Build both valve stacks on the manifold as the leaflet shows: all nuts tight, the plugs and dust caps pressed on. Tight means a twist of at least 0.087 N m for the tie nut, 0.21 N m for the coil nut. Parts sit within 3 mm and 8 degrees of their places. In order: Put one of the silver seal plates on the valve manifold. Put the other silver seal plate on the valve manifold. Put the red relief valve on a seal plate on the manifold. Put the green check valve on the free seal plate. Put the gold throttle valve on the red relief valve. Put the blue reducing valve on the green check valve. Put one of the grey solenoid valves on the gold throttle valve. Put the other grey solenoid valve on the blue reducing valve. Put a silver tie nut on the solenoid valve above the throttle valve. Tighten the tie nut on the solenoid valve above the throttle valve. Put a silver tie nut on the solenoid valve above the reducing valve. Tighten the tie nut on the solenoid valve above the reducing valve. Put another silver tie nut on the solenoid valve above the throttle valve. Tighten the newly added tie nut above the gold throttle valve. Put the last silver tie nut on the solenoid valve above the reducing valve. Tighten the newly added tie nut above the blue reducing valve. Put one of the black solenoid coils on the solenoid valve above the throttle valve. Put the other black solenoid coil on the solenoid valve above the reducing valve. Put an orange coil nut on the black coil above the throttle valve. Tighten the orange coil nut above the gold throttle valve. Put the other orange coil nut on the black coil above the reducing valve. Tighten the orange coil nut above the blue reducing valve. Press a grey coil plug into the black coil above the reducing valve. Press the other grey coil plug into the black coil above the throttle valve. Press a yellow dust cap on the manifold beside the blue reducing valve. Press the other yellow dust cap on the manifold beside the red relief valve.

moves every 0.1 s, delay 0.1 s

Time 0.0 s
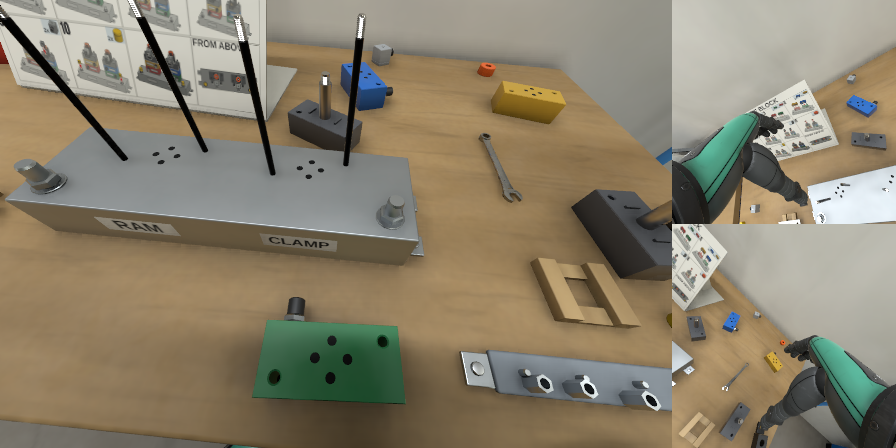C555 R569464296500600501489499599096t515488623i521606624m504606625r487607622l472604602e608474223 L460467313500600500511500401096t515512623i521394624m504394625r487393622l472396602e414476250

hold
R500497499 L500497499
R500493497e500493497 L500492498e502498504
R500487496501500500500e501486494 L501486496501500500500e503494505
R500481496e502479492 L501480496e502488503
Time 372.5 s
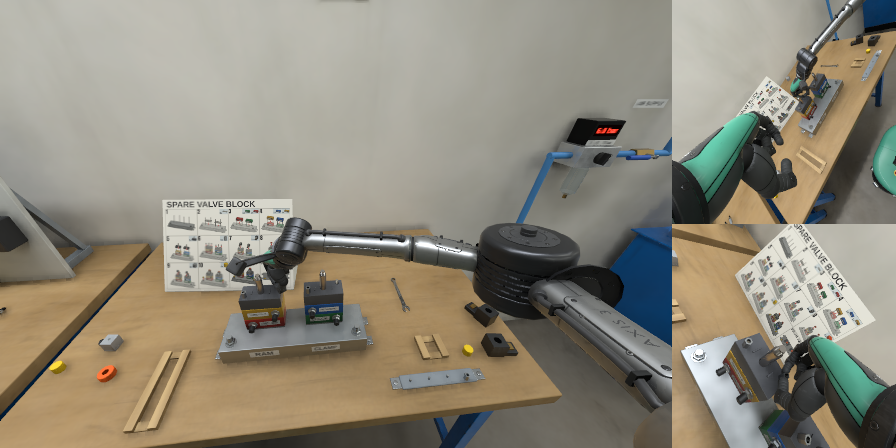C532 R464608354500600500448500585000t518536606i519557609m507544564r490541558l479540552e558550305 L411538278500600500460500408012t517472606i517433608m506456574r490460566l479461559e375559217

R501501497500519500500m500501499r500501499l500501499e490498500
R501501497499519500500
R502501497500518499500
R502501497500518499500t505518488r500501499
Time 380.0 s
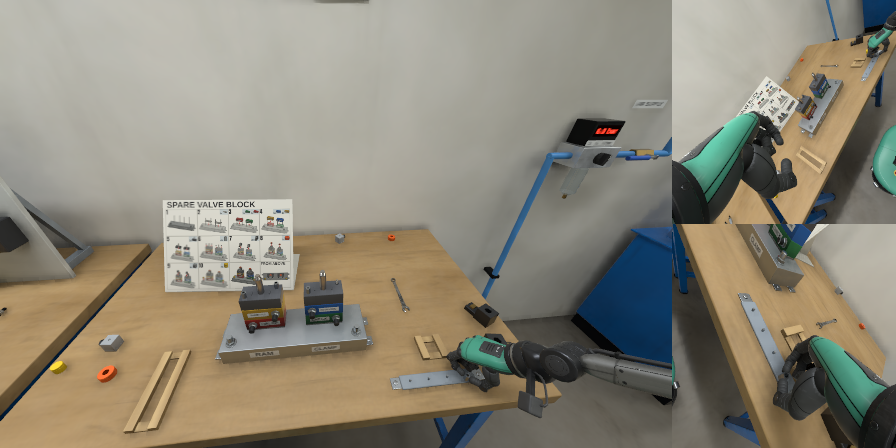C532 R577648321500600500434500575001t517534607i519557608m506544574r490540566l479539560e626546248 L411539278500600500460500408012t517472606i517433608m506456574r490460566l479461559e375559217

Rt500500499i500498499l500500499
Rt501503497i501496497m500500498r500500498l500500498
Rt501506496i501493496m500500497r500500497l501500497
Rm500500497
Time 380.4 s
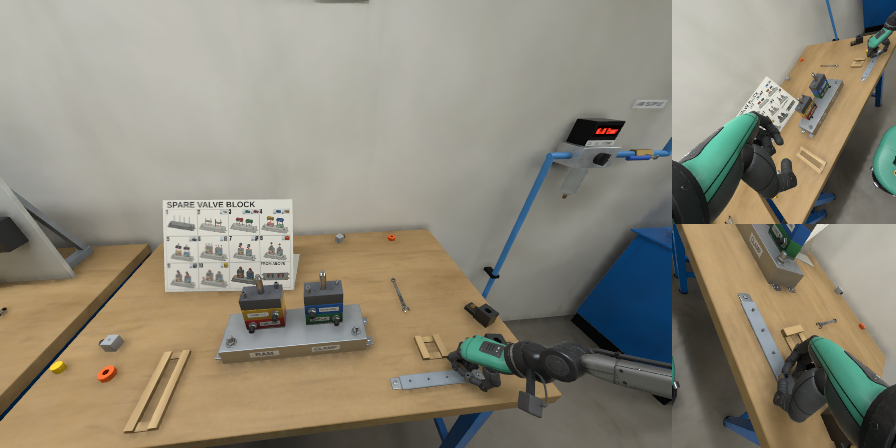C532 R578648321500600500434500575000t518535606i519556607m506544573r490540565l479539558e626546248 L411539278500600500460500408012t517472606i517433608m506456574r490460566l479461559e375559217

Rt501507497i501493497m500500497r500500497l501501497
R500500500i501492497m500500497r500500497
Rm500500497l500500498
Rm500500497r500500497l500500498
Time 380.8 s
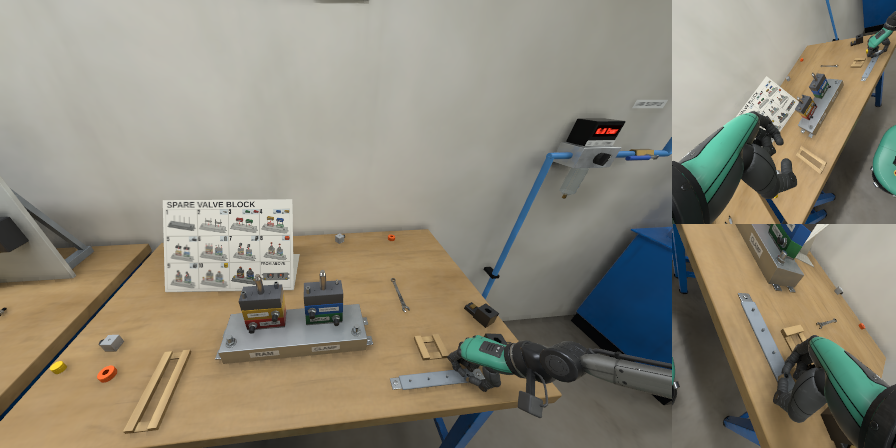C532 R578648321500600500434500575000t518535606i519555608m507544569r490540561l479540555e626546248 L411539278500600500460500408012t517472606i517433608m506456574r490460566l479461559e375559217

R500498500t500507497i501493496m500500497l500500498
R500489500t500506497i501494496m500500497r500501497l500501498
R497477502500499500500m500500497r500501497l500501498
R483470509500496500500t500505498i501495497m500500497l500501498
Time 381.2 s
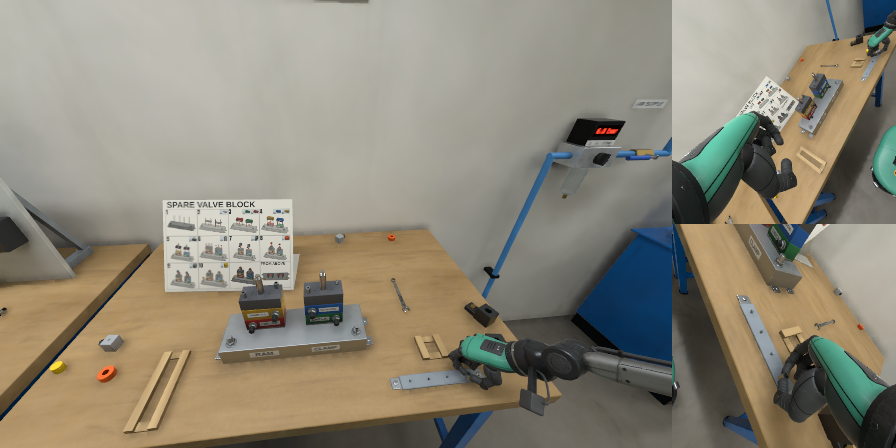C532 R577643321500600500433500575000t518535606i519555608m507544565r490541558l479541553e627544246 L411539278500600500460500408012t517472606i517433608m506456574r490460566l479461559e374559217

R468469516500493500500m500501498r500501498
R457470522500491500500m500501498l500501499
R452471524499490500500r499501499e492503531
R451470525500490500500e488502536
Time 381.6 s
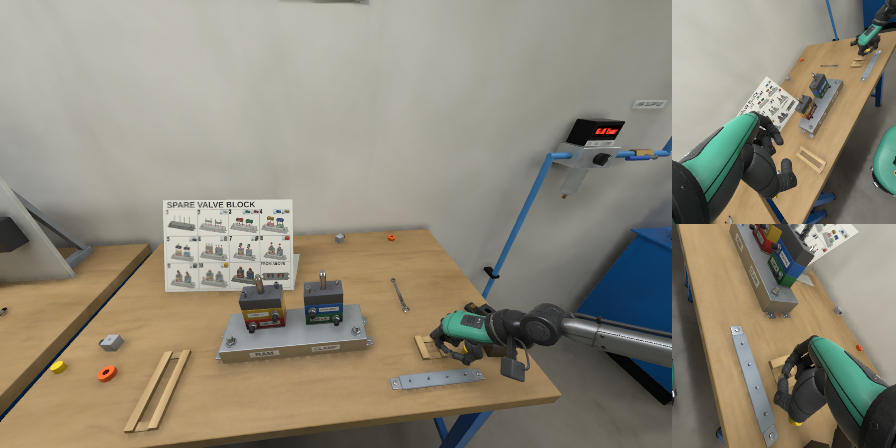C532 R561631329500600500425500566001t517535606i519555608m507545563r490542556l478542551e625545254 L411539278500600500460500408012t517472606i517433608m506456574r490460566l479461559e375559217

R451470525500490500500e486500537
R451471524500490500500e482501539
R451470525500489501500e478498541
R451471525500489501500
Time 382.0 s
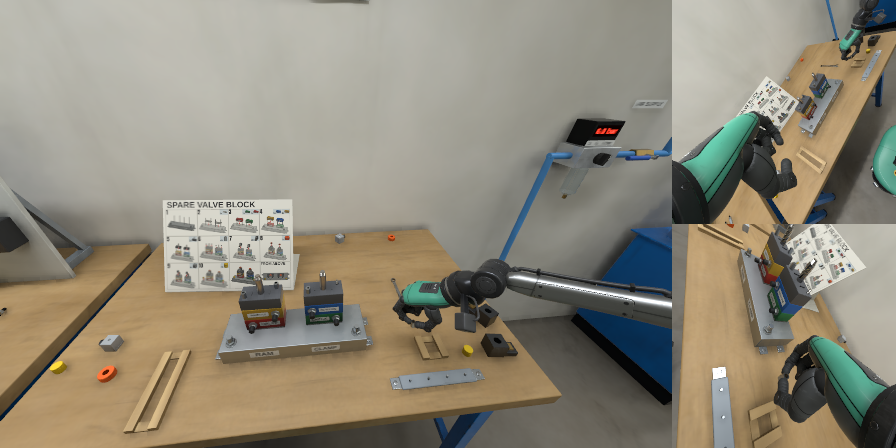C532 R540618339500600500416500554001t517535606i519555608m507545562r490542556l478542551e617545270 L411539278500600500460500408012t517472606i517433608m506456574r490460566l479461559e375559217

R451471525500490500500
R451470525501490500500
R451470525501490500500
R451471525501490500500
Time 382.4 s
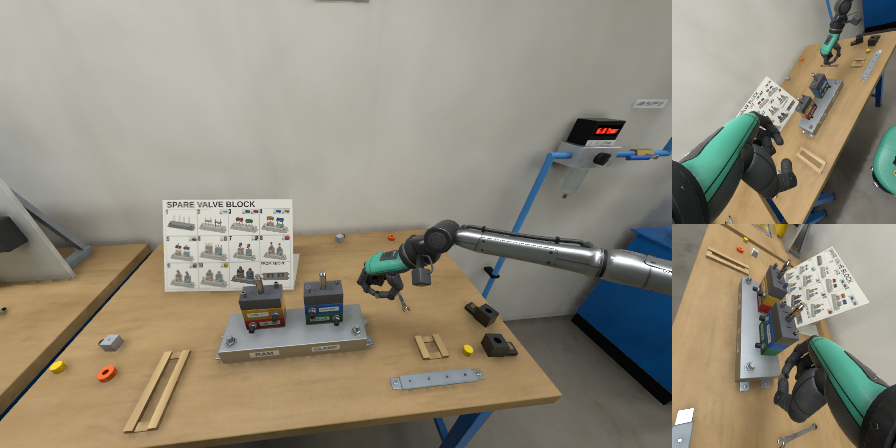C532 R520606350500600500409500541000t517535606i519555608m507545562r490542556l478542551e604544286 L411538278500600500460500408012t517472606i517433608m506456574r490460566l479461559e375559217

R453473524500490500500e458493532
R460484520500492500500e462495525
R470497515501494501500
R484508508501497501500
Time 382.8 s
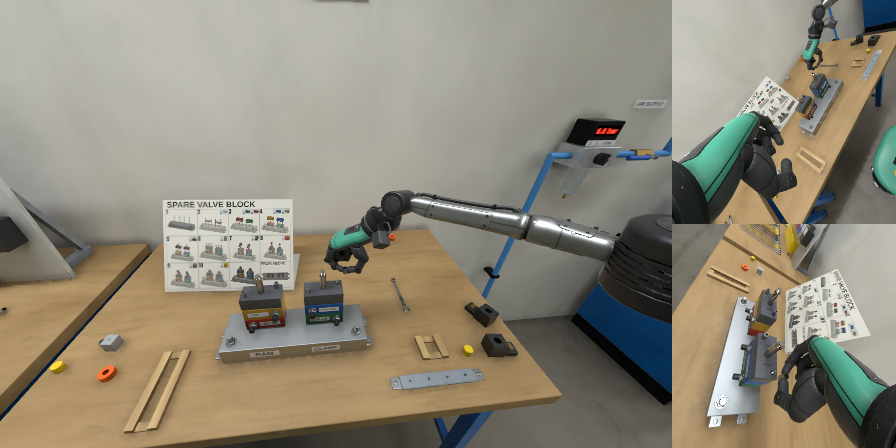C532 R503599358500600499404500529000t517535606i519555608m507545562r490542556l478542551e589543297 L411539278500600500460500408012t517472606i517433608m506456574r490460566l479461559e375559217

R496512503
R501510500
hold
hold
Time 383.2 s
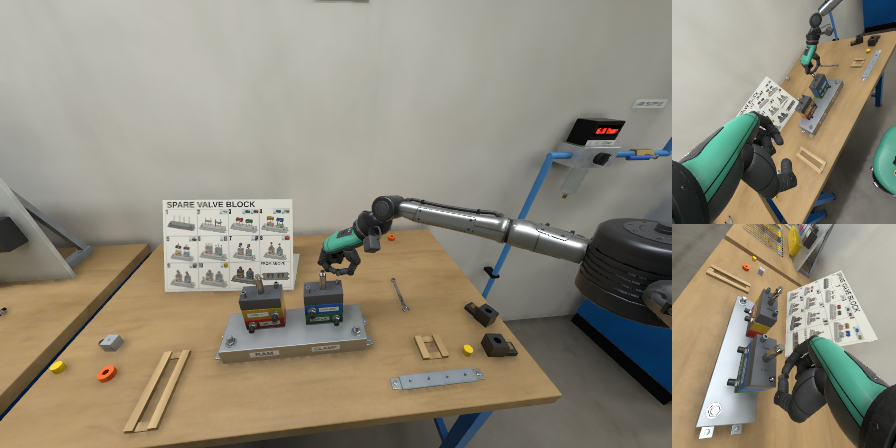C532 R501602359499600500404500529000t517535606i519555608m507545562r490542556l478542551e587545298 L411538278500600500460500408012t517472606i517433608m506456574r490460566l479461559e374559217

hold
R499505497501499503500
R498509496501499507500
R499508497501499506500
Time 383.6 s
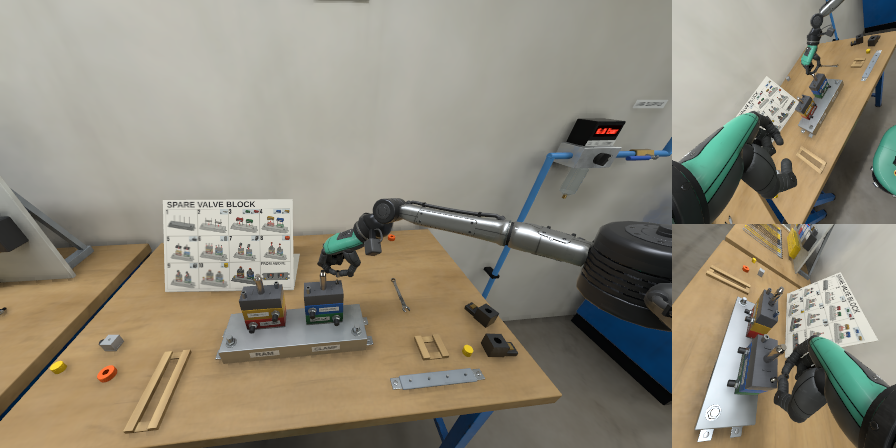C532 R501605358495600501404495528000t517535606i519555608m507545562r490542556l478542551e588547297 L411539278500600500460500408012t517472606i517433608m506456574r490460566l479461559e375559217

hold
hold
hold
hold
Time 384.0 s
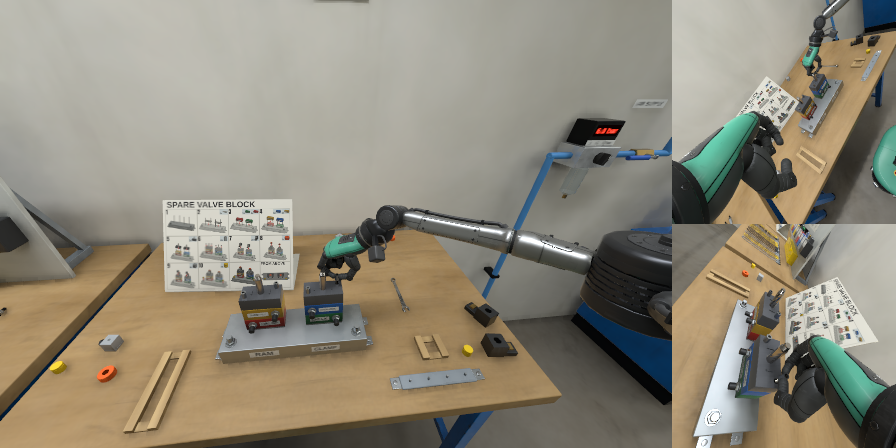C532 R501605358493600501404493527000t517535606i519555608m507545562r490542556l478542551e589548297 L411539278500600500460500408012t517472606i517433608m506456574r490460566l479461559e375559217

R499500500500500501500
R499501500500501502500
R499502500500502501500
R500502500500504500500
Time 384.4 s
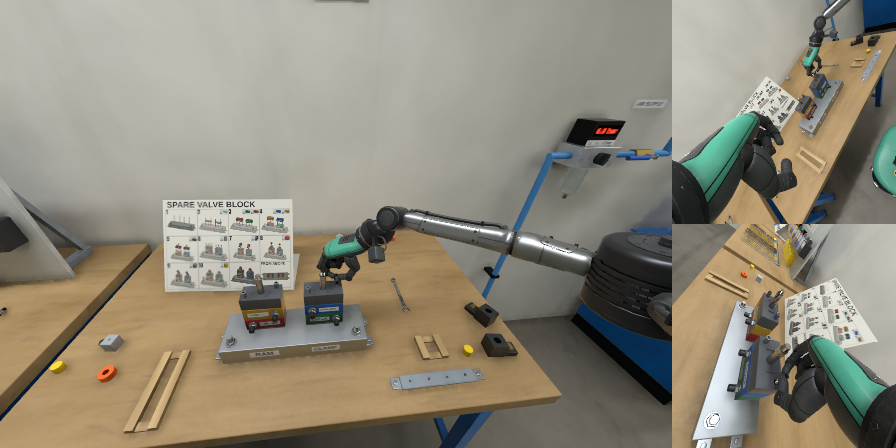C532 R500606358491600502405491529000t517535606i519555608m507545562r490542556l478542551e589548297 L411538278500600500460500408012t517472606i517433608m506456574r490460566l479461559e375559217

R500502500500505500500t501504499r500501500
R501502500500506500500
R501502500500507500500
R501501500500507500500t501505498i501494496
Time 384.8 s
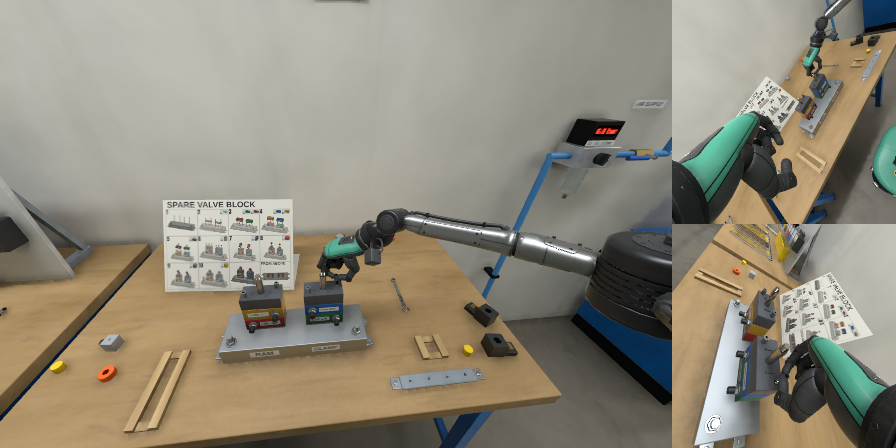C532 R500606358491600502407491537001t517535606i519555608m507545562r490543556l478542551e590547296 L411539278500600500460500408012t517472606i517433608m506456574r490460566l479461559e375559217

R500501500500507500500
R500501500500507500500
R500501500500507500500t501506497i501494496
R500501500500507500500t501507497i501493496
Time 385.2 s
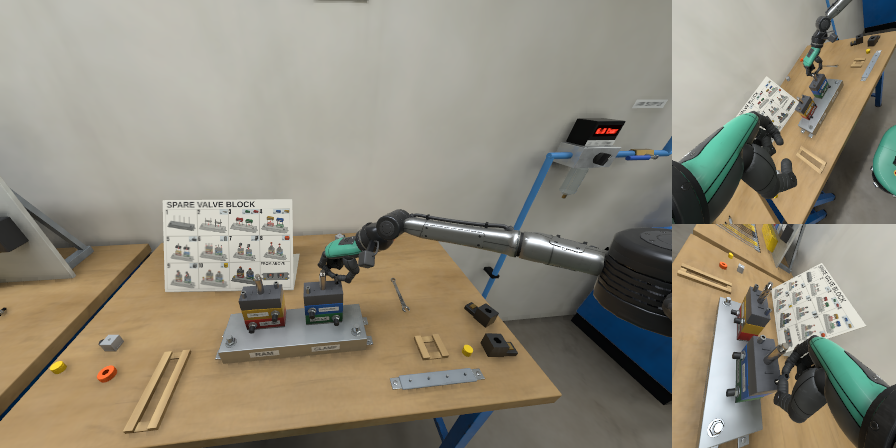C532 R500606358492600503412491546001t517534606i519555608m507545562r490543556l478542551e591546296 L411538278500600500460500408012t517472606i517433608m506456574r490460566l479461559e374559217

R500501500500507500500
R500500500501506500500
hold
R500500500500501500500
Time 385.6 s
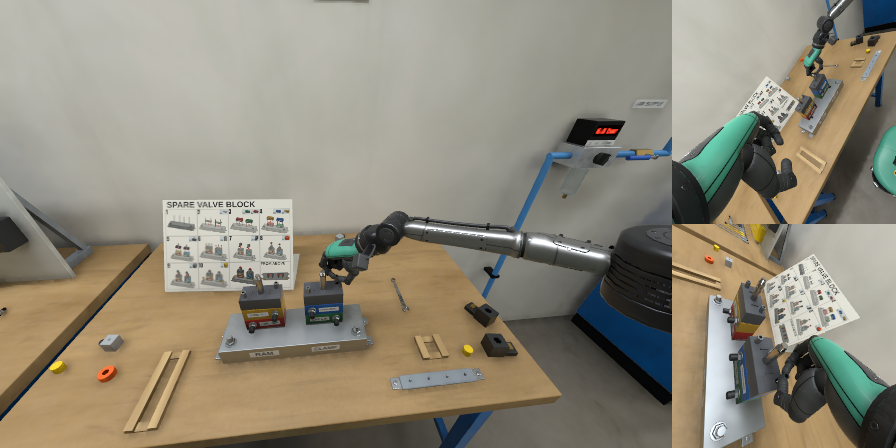C532 R501606358492600504416491553001t517534606i519555608m507545562r490543556l478542551e592545295 L411538278500600500460500408012t517472606i517433608m506456574r490460566l479461559e375559217

hold
hold
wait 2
R499501500
R499502500
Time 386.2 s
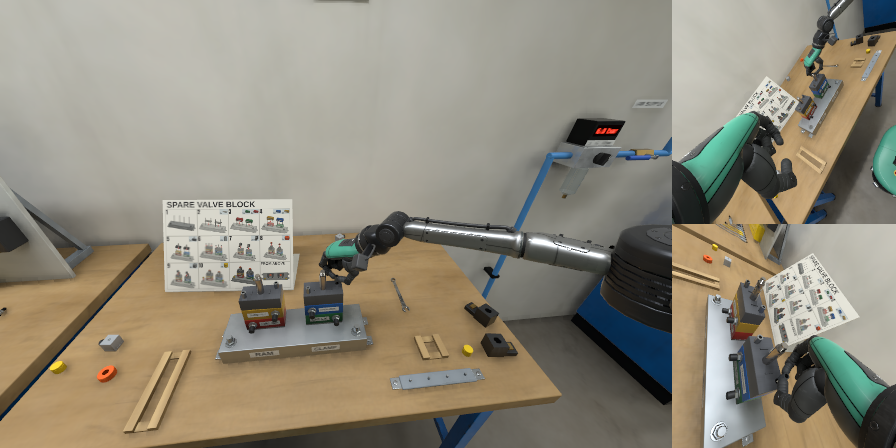C532 R501607358492600504416491553001t517534606i519555608m507545562r490543556l478542551e592545295 L411538278500600500460500408012t517472606i517433608m506456574r490460566l479461559e374559217

R499502500500498500500
R500501499500496500500t501506498
R500501500500495500500
R500501500500495500500
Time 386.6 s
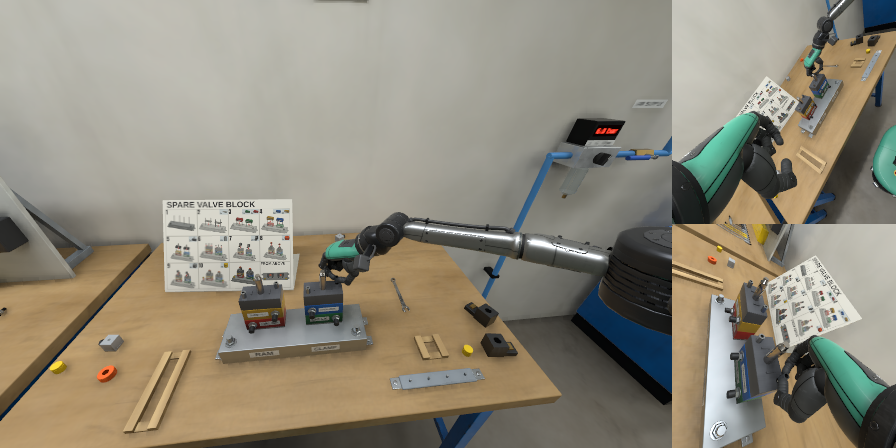C532 R501607358492600504413491549001t517534606i519555608m507545562r490543556l478542551e592546295 L411539278500600500460500408012t517472606i517433608m506456574r490460566l479461559e375559217

R499501501500495500500
R498501501500495500500
R498502500500495500500i501495497
R498502500500495500500t501506498
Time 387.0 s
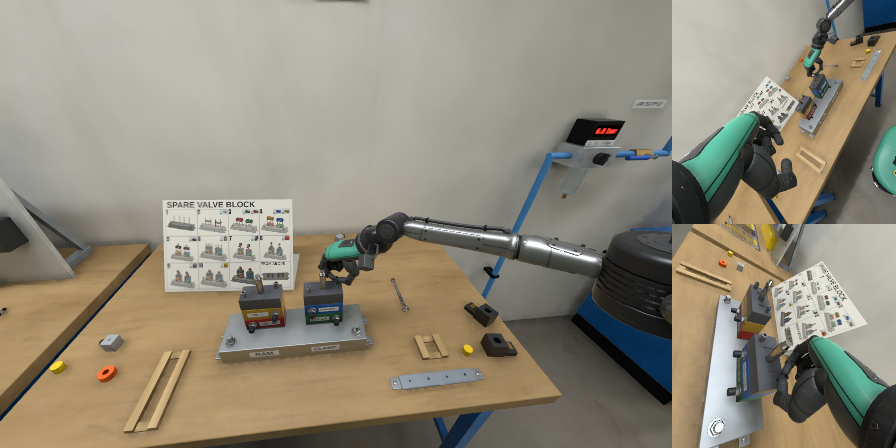C532 R500608359491600503410491543001t518534607i519555608m507545562r490543556l478542551e590547296 L411538278500600500460500408012t517472606i517433608m506456574r490460566l479461559e374559217

R498501499500494500500
R499501499500494500500
R499502500500495500500
R499502500500495500500
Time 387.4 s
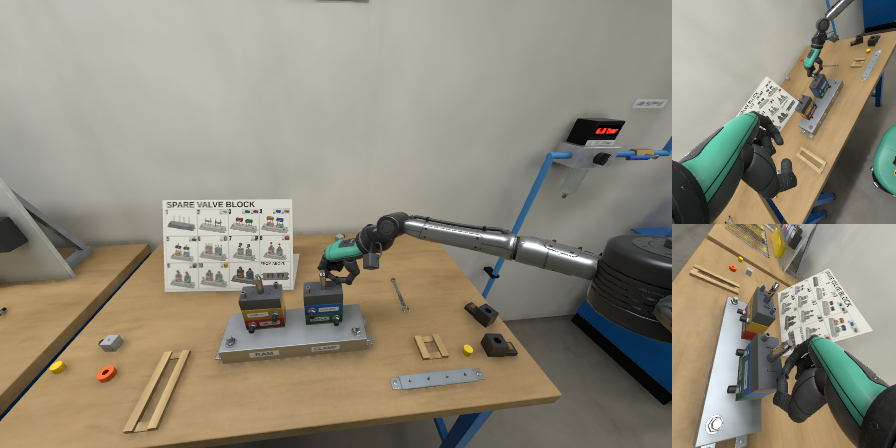C532 R500608358491600503407491536001t518534607i519555607m507545562r490543556l478542551e590549296 L411538278500600500460500408012t517472606i517433608m506456574r490460566l479461559e374559217

R498501500500494500500
R498501500500494500500
R498502500500496500500
hold
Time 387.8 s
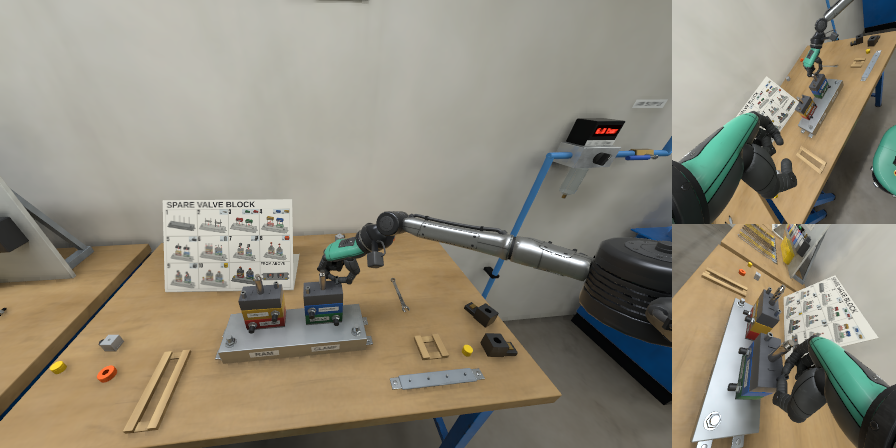C532 R500608358491600502405491529001t518534607i519554607m507545562r490543556l478542551e589550296 L411538278500600500460500408012t517472606i517433608m506456574r490460566l479461559e374559217

hold
R499501499498503495500
R500501499497508490500
R500501499497521492500t500507496
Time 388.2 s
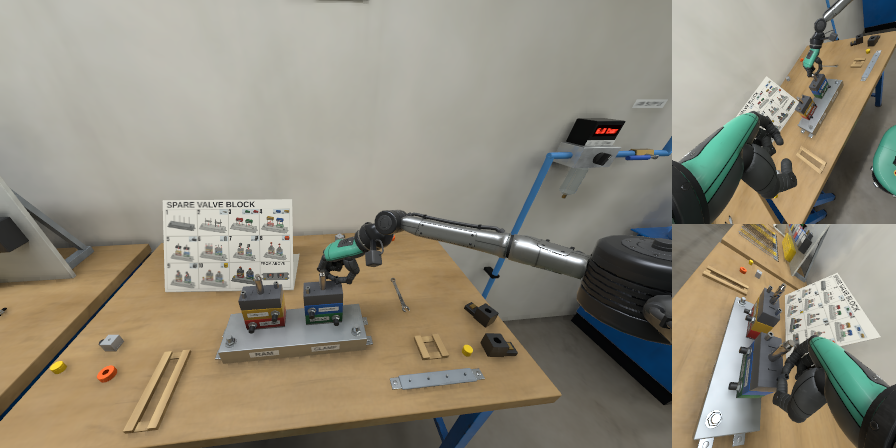C532 R501608358497600500406497533001t518534607i519555607m507545562r490543556l478542551e587548297 L411538278500600500460500408012t517472606i517433608m506456574r490460566l479461559e374559217

R501501499499533496500
R502501498500539499500e507490497
R501501497500541500500t500508496i501494497
R501501498500543500500i502492496
